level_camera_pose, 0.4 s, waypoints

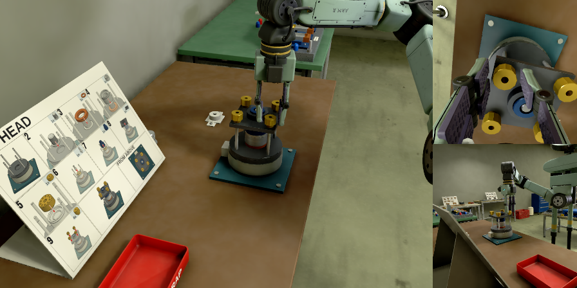R 122 459 824, 0 100 0, -100 0 9, 36. Base. Camera 643, 0 55 84, 100 1 0
R530615456500600500400500509036 B500500500

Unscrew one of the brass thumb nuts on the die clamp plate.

R530615456500600500436500576018
